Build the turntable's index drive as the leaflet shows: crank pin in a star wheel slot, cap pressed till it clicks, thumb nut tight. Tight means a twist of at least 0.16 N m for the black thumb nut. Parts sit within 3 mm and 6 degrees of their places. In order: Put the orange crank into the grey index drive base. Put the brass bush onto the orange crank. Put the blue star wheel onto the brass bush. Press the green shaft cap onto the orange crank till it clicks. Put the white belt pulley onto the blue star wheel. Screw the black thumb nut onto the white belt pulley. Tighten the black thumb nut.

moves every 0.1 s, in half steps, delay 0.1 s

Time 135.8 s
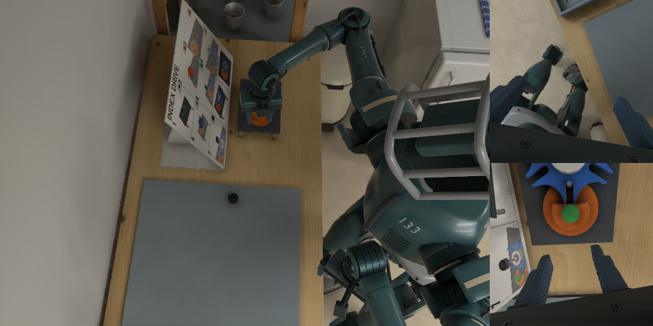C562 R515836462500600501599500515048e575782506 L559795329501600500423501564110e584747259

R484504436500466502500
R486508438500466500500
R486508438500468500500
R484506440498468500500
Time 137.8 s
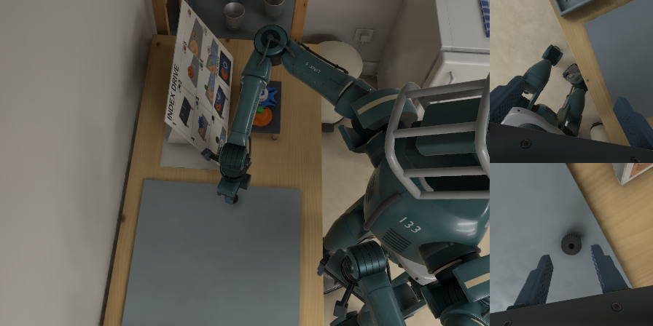C562 R496849411499600500538500593048e520769478 L559795329501600500423501564110e584747259

hold
R500506500500500502503
R500514500500500500497
R502522500
R502528498500500500494
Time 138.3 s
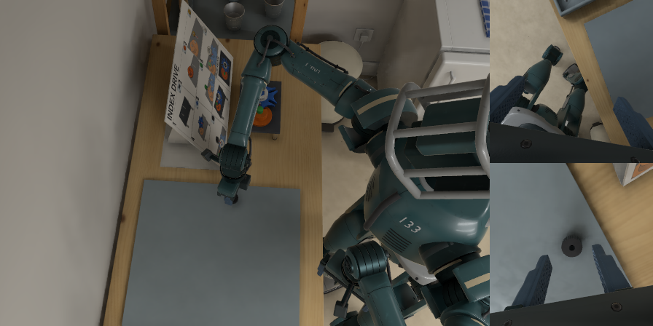C562 R496850411499600500538500593049e520770477 L559795329501600500423501564110e584747259

R502530498
R502530500
R502526502
R500520502
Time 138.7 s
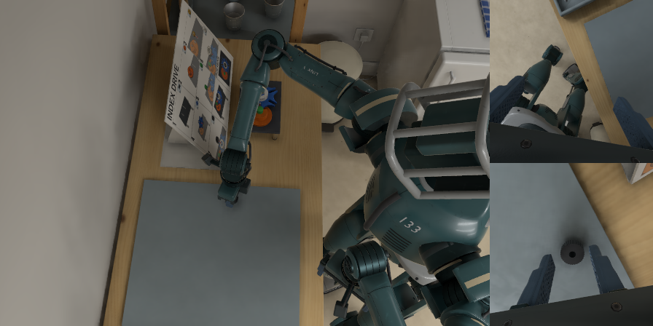C562 R496856411499600500538500593043e519772476 L559795329501600500423501564110e584747259

R500514500
R500510500500500500503
hold
R500502500500500500496
